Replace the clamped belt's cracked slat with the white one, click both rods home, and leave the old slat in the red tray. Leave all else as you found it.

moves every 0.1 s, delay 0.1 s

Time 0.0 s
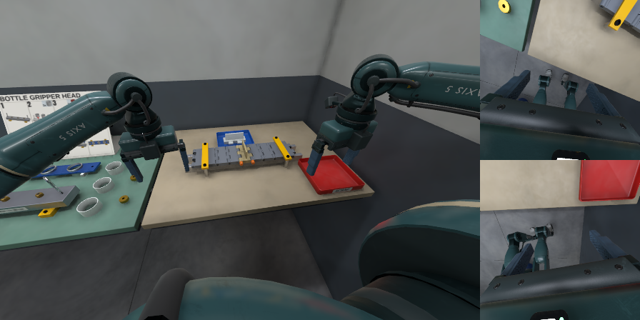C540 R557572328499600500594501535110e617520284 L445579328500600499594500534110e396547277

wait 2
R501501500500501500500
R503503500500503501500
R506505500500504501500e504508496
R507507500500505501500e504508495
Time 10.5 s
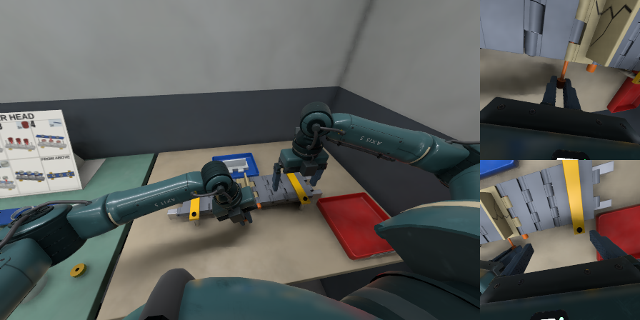C540 R542594332500600501598500517110e611551306 L506617314533594505593466516014e419569282

L503500482
L503500482
L503500482
L503499483
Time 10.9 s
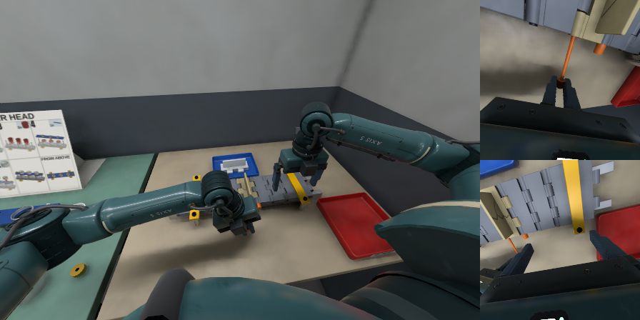C540 R542594332500600501598500517110e611551306 L507617307533594505593466516014e418570281

L502499485e499507497
L501500489e499505498
L501500492
hold
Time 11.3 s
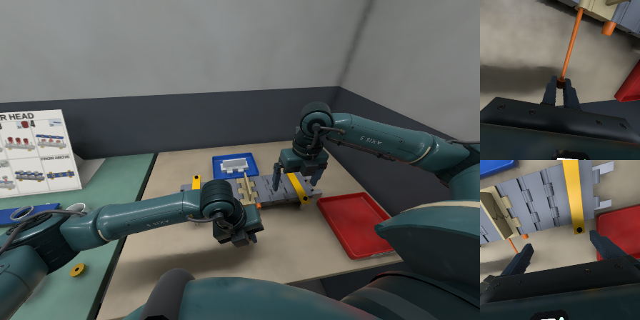C540 R539593334500600501599500516110e607550307 L504615303533594504593466515014e414570284

hold
hold
L501501496
L502501492
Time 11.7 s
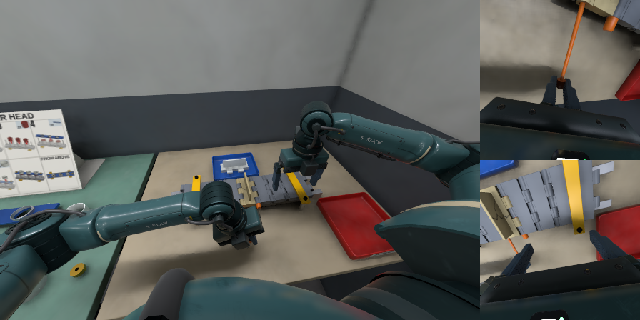C540 R539593334500600501599500516110e607550307 L505615301533594504593466515014e414570284

L502500487
L502500485
L502500487
L502500490
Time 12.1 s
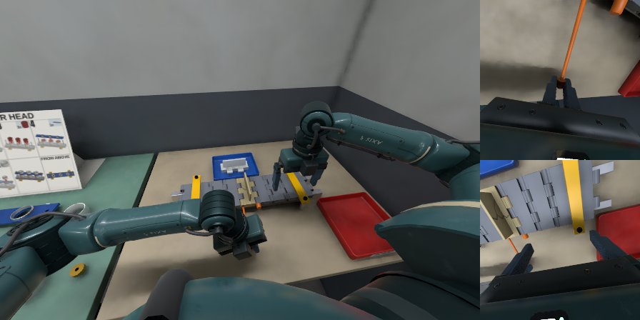C540 R539593334500600501599500516110e607550307 L506615296533594504593466515014e414571283

hold
L500500498
hold
hold
R495501499500500500460 L496500500
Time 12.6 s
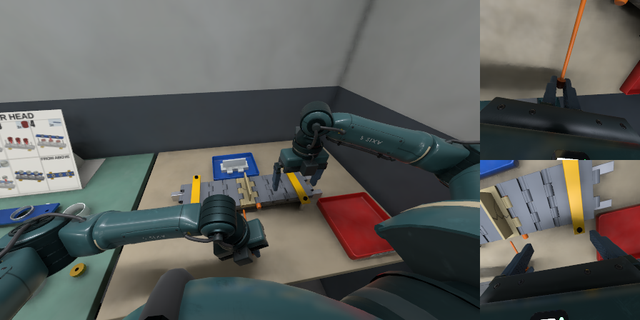C540 R539593334500600501599500516110e607550307 L506615294533594504593466515014e414571283

R489501498500500500460 L492500499
R481501496500500500460 L485500498
R474502494500500500460 L479500497
R469503493500500500460 L474500496
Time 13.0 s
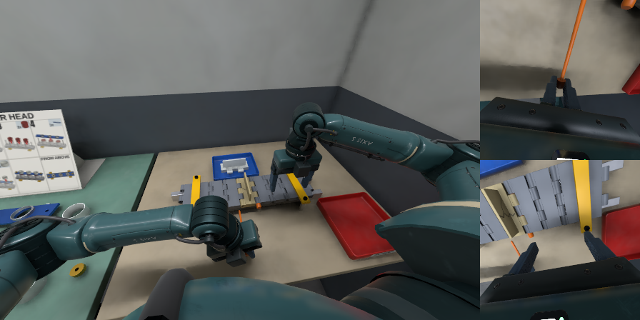C540 R532593332500600500599500516081e602553312 L500615293533594504593466515014e408571280

R467504493500500500460 L473500495
R467506493500500500466 L473500495
R469509494 L474500496
R477516496 L475500496
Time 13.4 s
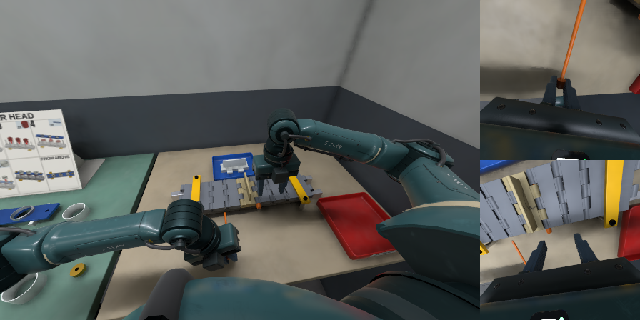C540 R518596329500600501599500516045e589558320 L488615291533594504593466515014e397569274

R485523497 L477500496500500500500
R493521499500500501500 L482500497
R498515499 L488500498
R500507500
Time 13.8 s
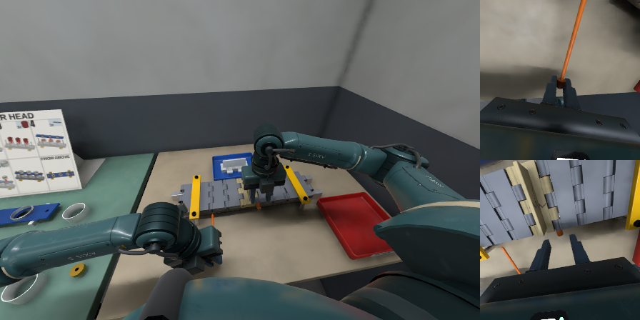C540 R514604329499600500599501516038e587562321 L480615290534594505593466514014e390568268

L499500500
hold
hold
R501506500
R501512500
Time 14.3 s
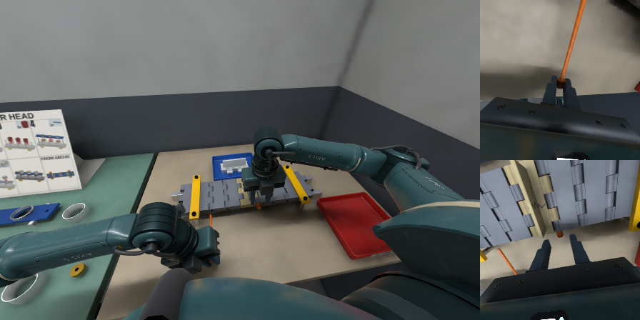C540 R514606329499600501599501516038e587562320 L480615290533594505593466515014e390568268

R500518500
R500520500500499500500
R500519500
R500515500
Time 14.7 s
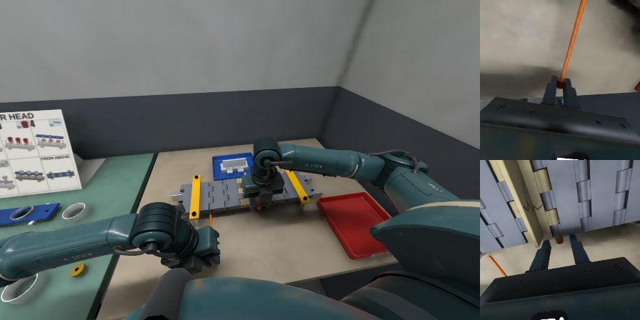C540 R514613329499600500599501517038e587565319 L480615290533594504593466515014e390568268

R500508499
R500502500
hold
R500500500500500500462
hold
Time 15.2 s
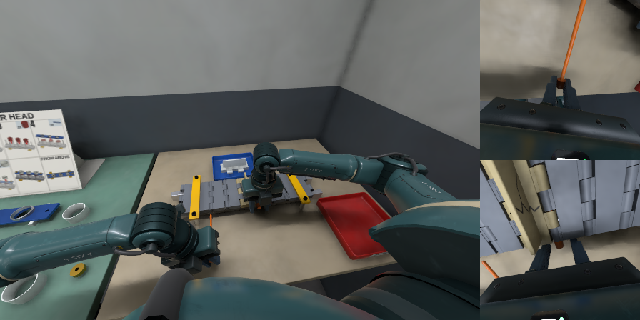C540 R514616329499600500599501517038e588566319 L480615290533594504593466515014e390568268

hold
hold
hold
hold
